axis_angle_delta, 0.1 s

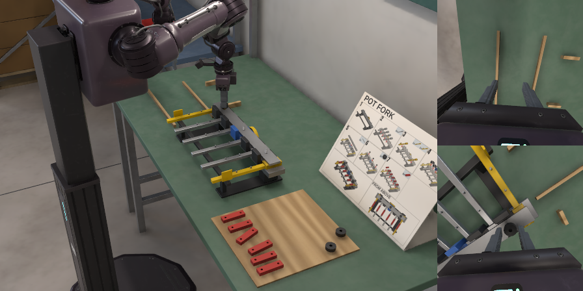R 475 54 120, 0 0 -100, 58 81 0, 35. L 396 370 149, 0 0 -100, 100 -9 0, 54. Base. Camera -396 -1476 1084, 40 73 -55, 87 -50 -3

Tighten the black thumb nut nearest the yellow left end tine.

right position: 0.0 0.0 -0.7; rotation: -0.12 0.21 -0.97 0.1
left position: 0.0 0.0 0.0; rotation: 1.00 0.07 -0.01 0.1
base: 0.0 0.0 0.0
